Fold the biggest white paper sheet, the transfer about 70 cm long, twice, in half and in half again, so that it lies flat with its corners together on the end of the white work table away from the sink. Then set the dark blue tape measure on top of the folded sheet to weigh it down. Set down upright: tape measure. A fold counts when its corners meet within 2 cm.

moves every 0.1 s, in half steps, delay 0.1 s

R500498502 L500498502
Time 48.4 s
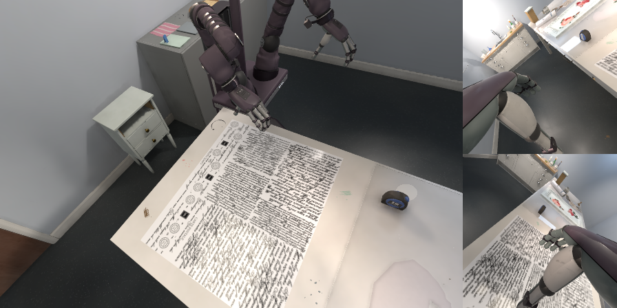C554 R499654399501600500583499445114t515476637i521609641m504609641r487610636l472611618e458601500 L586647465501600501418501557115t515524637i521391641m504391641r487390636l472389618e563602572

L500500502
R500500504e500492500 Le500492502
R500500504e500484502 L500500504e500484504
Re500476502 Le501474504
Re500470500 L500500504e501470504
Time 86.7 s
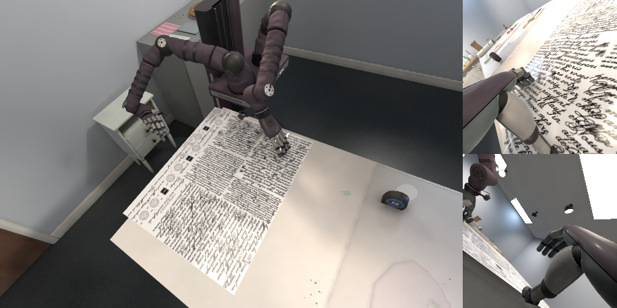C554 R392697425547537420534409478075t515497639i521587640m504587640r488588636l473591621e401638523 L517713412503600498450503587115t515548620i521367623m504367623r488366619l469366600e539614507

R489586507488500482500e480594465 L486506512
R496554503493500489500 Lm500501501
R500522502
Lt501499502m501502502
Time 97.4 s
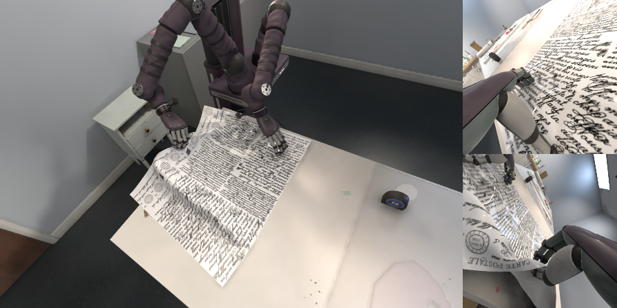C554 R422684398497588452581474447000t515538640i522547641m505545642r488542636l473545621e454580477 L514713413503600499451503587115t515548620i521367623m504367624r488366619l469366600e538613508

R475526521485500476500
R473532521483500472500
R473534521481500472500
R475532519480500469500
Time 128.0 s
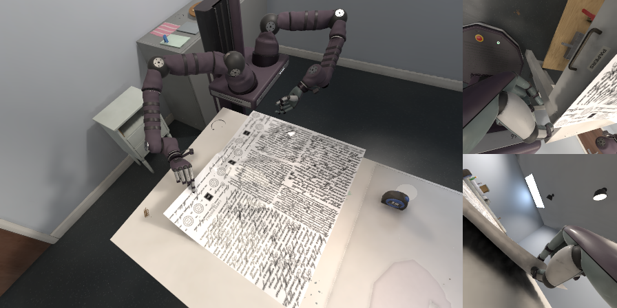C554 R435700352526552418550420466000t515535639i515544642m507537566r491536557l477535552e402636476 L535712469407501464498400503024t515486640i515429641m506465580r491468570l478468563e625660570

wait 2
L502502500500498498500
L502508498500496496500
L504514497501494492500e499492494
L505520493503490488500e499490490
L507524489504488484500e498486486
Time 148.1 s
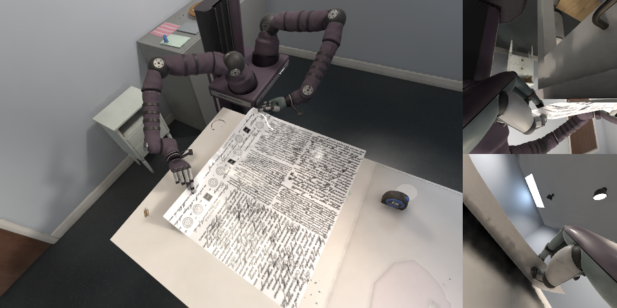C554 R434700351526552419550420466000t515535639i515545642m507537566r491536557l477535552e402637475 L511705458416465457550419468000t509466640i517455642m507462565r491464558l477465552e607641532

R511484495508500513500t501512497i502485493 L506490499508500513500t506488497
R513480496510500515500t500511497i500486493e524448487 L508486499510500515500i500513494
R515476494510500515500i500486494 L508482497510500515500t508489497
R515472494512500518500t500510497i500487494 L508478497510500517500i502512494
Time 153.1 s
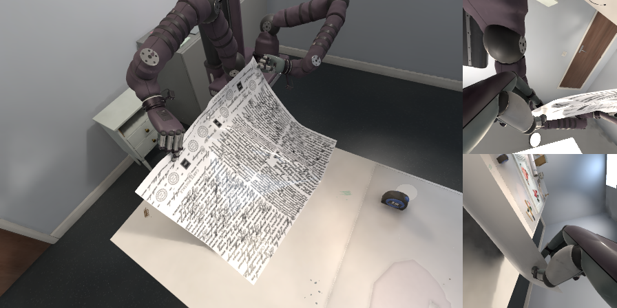C554 R437634348480584450582487444000t513536640i516546643m507537565r491536557l477535552e469580467 L510640458448444436583485446000t509466640i516455643m507462565r491464558l477465552e612629547

L497490506
hold
hold
hold
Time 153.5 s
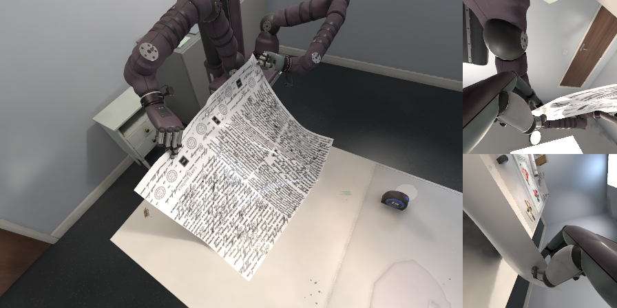C554 R437631349479584451582488444000t513536640i516546643m507537565r491536557l477535552e470580467 L510637458449444435583487446000t509466640i516455643m507462565r491464558l477465552e612629548

hold
hold
hold
R497496506
hold
hold
R500498504
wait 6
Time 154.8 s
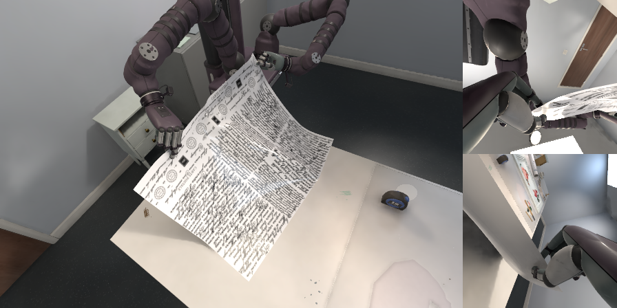C554 R437631349479584451582488444000t513536640i516546643m507537565r491536557l477535552e470580467 L510637458449443435583487446000t509466640i516455643m507462565r491464558l477465552e612629548

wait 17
R500486504 L502488502498500498500
R500474504498500498500 L502476502
R500464504 L501464504497500496500
R498458504497500496500 L500460504497500496500
R500454504497500496500 L500454502497500496500
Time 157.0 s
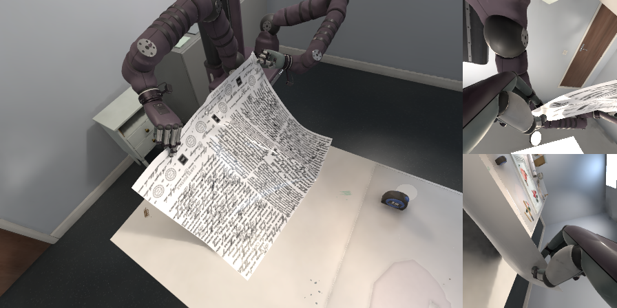C554 R437628349480584450582487444000t513536640i516546643m507537565r491536557l477535552e470579467 L510634458448444436583485446000t509466640i516455642m507462565r491464558l477465552e611626549

R500450504497500496500 L502450502497500496500
R501446504497500496500e489504505 L502444502497500496500
R501442504497500496500 L501440504
R501440504 L501440504498500498500
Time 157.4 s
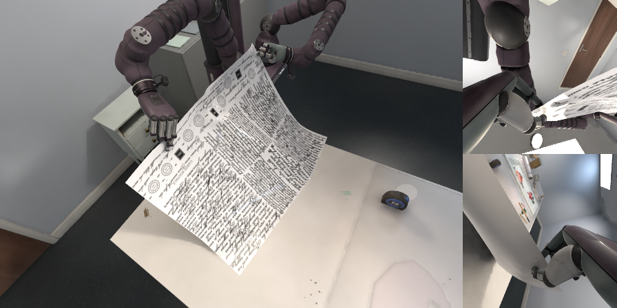C554 R437620349482584449582484444000t513536640i516546643m507537565r491536557l477535552e470580467 L511626458446444437582481446000t509466640i516455642m507462565r491464558l477465552e609619552

R500440504498500498500 L502440502498500498500
R500440504 L502442500
R500442502 L502442500
R500442502 L501442504
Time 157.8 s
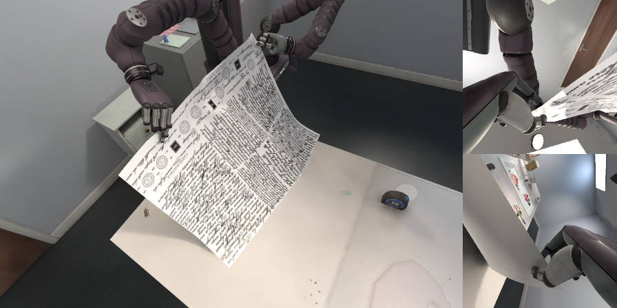C554 R438609349483584448581482445000t513536640i516546643m507537565r491536557l477535552e468580467 L511615458445444437582480446000t509466640i516455642m507462565r491464558l477465552e606613555

R502442502 L501440504500500502500
R500444504500500502500 L500444504
R500446502 L498446502500500504500
R500450504502500502500 L498450502
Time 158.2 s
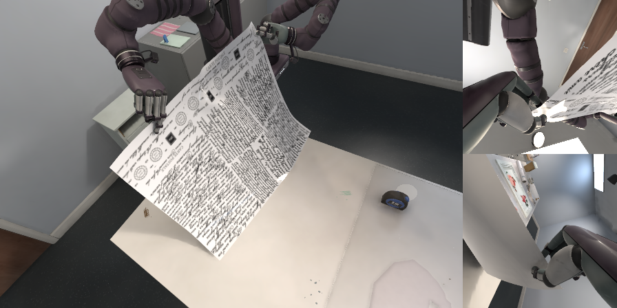C554 R438598348483584448581482445000t513536640i516546643m507537565r491536557l477535552e463582466 L511604458445444437582480446000t509466640i516455642m507462565r491464558l477465552e603607558

R500452504502500502500 L500454502501500504500
R501458504501500504500 L500462504
R500466502 L499468506502500502500
R500478502 L500478504
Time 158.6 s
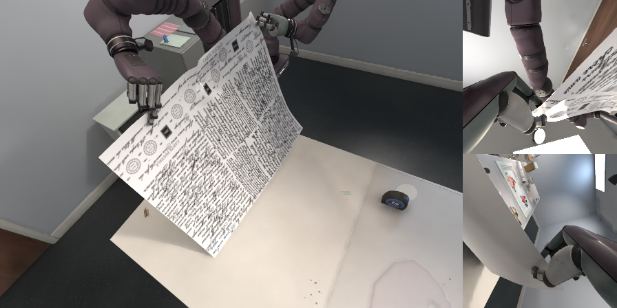C554 R438591348482584449582484445000t513536640i516546643m507537565r491536557l477535552e459584465 L511597457446444437582482446000t509466640i516455642m507462565r491464558l477465552e602605559

hold
hold
hold
hold
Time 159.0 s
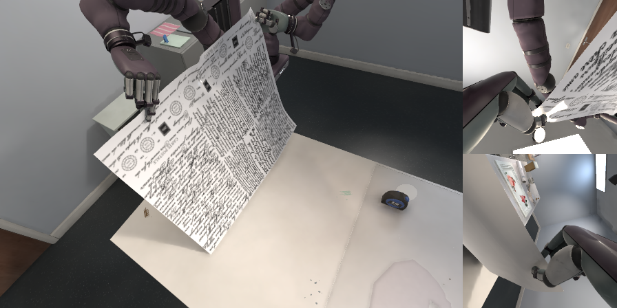C554 R438589348481584449582484445000t513536640i516546643m507537565r491536557l477535552e457585463 L511595457447444437582483446000t509466640i516455642m507462565r491464558l477465552e601604560

hold
L499500506
hold
L501500504
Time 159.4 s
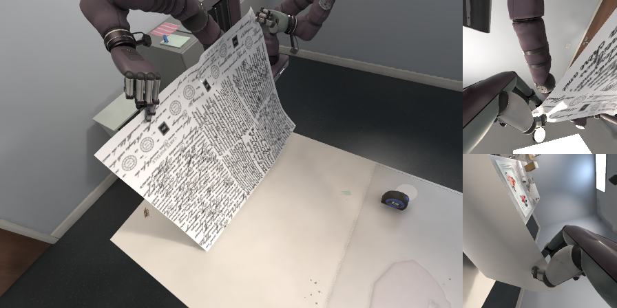C554 R438589348481584449582484445000t513536640i516546643m507537565r491536557l477535552e457585463 L511595457447444437582483446000t509466640i516455642m507462565r491464558l477465552e601604560

hold
hold
hold
hold
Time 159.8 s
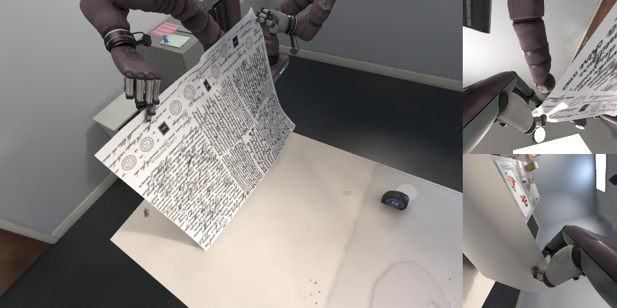C554 R438589348481584449582484445000t513536640i516546643m507537565r491536557l477535552e458585463 L511595457447444437582483446000t509466640i516455642m507462565r491464558l477465552e602604560

hold
hold
hold
hold
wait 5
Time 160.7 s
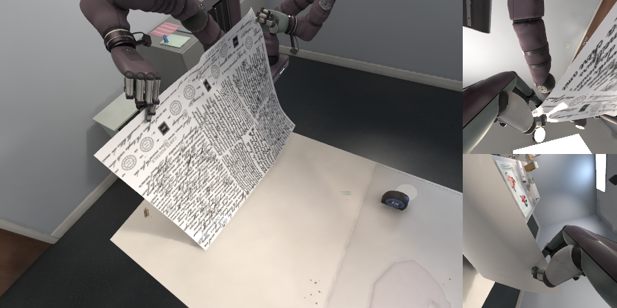C554 R438589348481584449582484445000t513536640i516546643m507537565r491536557l477535552e458585463 L511595457447444437582483446000t509466640i516455642m507462565r491464558l477465552e602604560

hold
hold
hold
hold
hold
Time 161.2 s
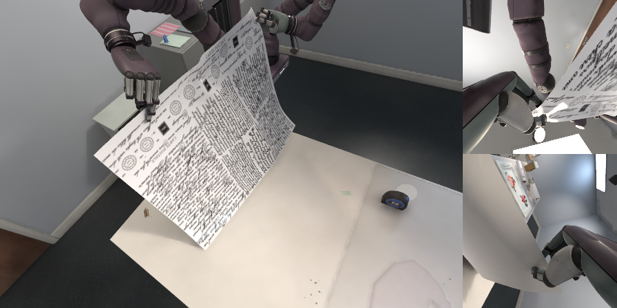C554 R438589348481584449582484445000t513536640i516546643m507537565r491536557l477535552e458585463 L511595457447444437582483446000t509466640i516455642m507462565r491464558l477465552e602604560

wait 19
R500506504502500502500 L499508506502500502500
R501516504504500502500 L497516506e513516494
R502524502503500504500 L499524506503500504500
R504528502503500506500 L501528506503500506500
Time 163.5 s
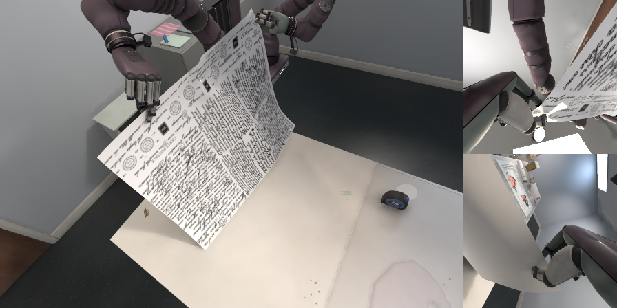C554 R438591348480584450582486445000t513536640i516546643m507537565r491536557l477535552e458584464 L511597458447444436582484446000t509466640i516455642m507462565r491464558l477465552e603606559

R506532503503500506500 L501534504503500506500
R506534503505500509500 L500538504505500509500
R504538500505500509500 L500540502505500509500
R506540499507500509500 L500542502507500509500
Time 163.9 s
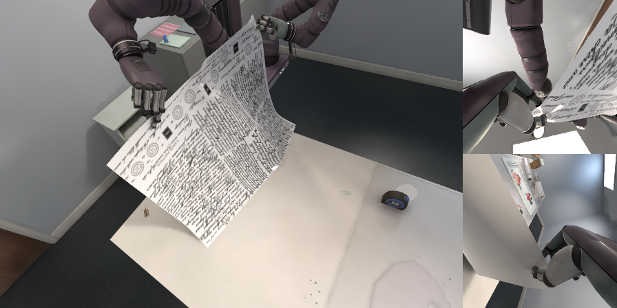C554 R438596348477585452582490444000t513536640i516546643m507537565r491536557l477535552e461583465 L511602458450443435583489446000t509466640i516455643m507462565r491464558l477465552e605610558

R506542499507500509500 L502542502507500509500
R508540499507500511500 L504542502507500509500
R508538499507500511500 L504540502507500511500
R508536497507500511500 L506538501507500511500
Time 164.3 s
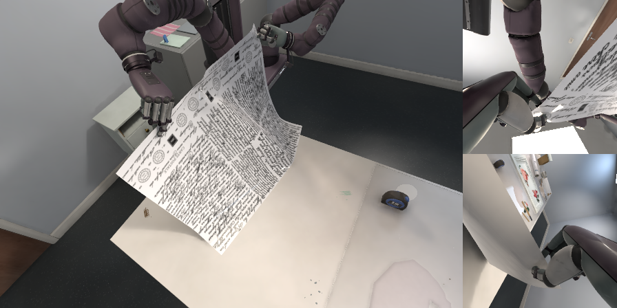C554 R439604347473585455583497444000t513536640i516546643m507537565r491536557l477535552e463582466 L512610457453443433584496445000t509466640i516455643m507462565r491464558l477465552e608616555

R508534497507500511500 L504536500507500509500
R508532497505500511500 L504534500505500509500
R508528497505500509500 L504528502505500509500
R506522499505500507500 L504522502505500509500
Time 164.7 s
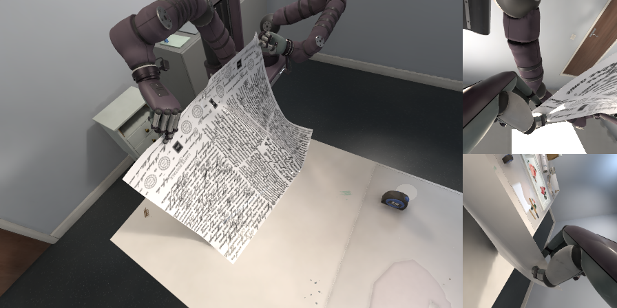C554 R440611346467585459583505444000t513537639i516546643m507537565r491536557l477535552e463582466 L513617456456443430584503445000t509466640i516455643m507462565r491464558l477465552e611622552

R504514500 L502514502
hold
hold
hold
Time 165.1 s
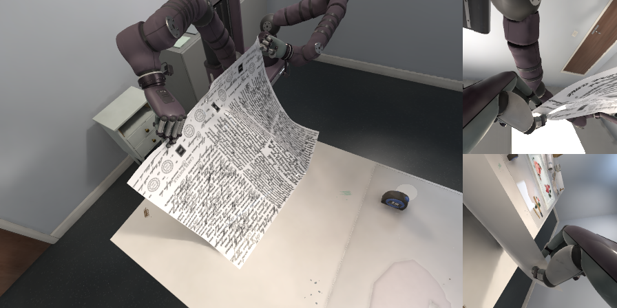C554 R441614346464585461583509444000t513537639i516546643m507537565r491536557l477535552e463582465 L513620456459443429583508445000t509466640i516455643m507462565r491464558l477465552e612625551

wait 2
L500496504
R500486504e502490498 L500486504e500490500
R498470504e502472498 L500470504e500474500
R500450504e500456498 L500452504e500456500
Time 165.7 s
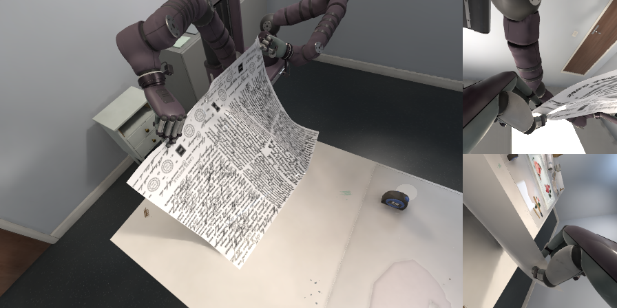C554 R441613346464585461583509444000t513537639i516546643m507537565r491536557l477535552e463582465 L513619456459443429583508445000t509466640i516455643m507462565r491464558l477465552e612625551

R500438504e496450500 L499440506e498444502
R498434504e494450499 L499436506e498442502
R498438504e494450499 L500440504e498444500
R500452504e500448500 L500454504e500452496
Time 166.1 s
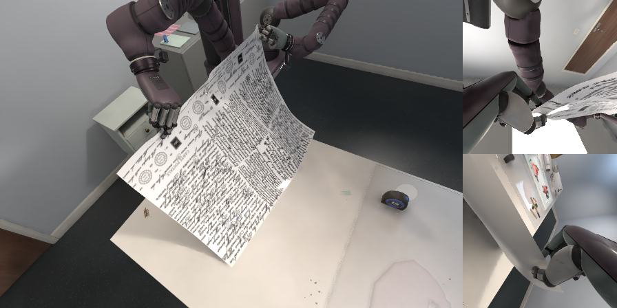C554 R441601346464585461583509444000t513537639i516546643m507537565r491536557l477535552e463571465 L513607456458443429583508445000t509466640i516455643m507462565r491464558l477465552e612613552

R500472504 L500472504
hold
hold
hold
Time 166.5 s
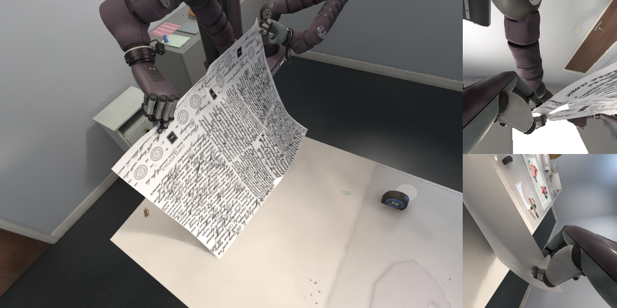C554 R442598346464585461583509444000t513537639i516546643m507537565r491536557l477535552e463567465 L513604456458443429583508445000t509466640i516455643m507462565r491464558l477465552e612609551

hold
hold
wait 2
R497490506498500500500 L500492504498500498500
R497482506 L497484506
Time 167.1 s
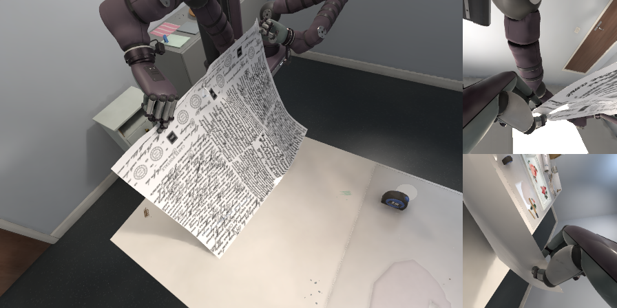C554 R441598346464585461583509444000t513537639i516546643m507537565r491536557l477535552e463567465 L513604456458443429583507445000t509466640i516455643m507462565r491464558l477465552e612609552

R495474507496500498500 L495474505497500496500
R495472507497500496500 L495470505
R493468509 L495468505497500496500
R493464509499500496500 L495466507497500496500
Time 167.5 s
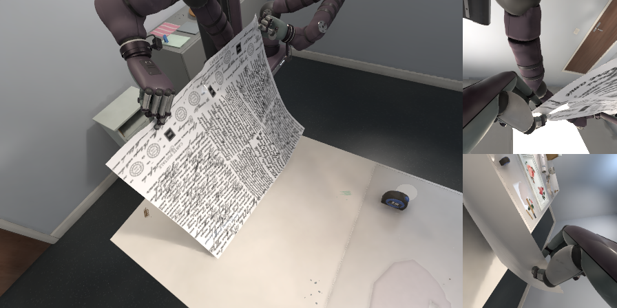C554 R441594346466585459583506444000t513537639i516546643m507537565r491536557l477535552e463567465 L513600456457443430583505445000t509466640i516455643m507462565r491464558l477465552e611607552

R493460509497500496500 L495462507497500496500
R493460509497500496500 L495460505
R491458509497500496500e487502494 L495460505498500498500
R493458507 L495460507496500498500
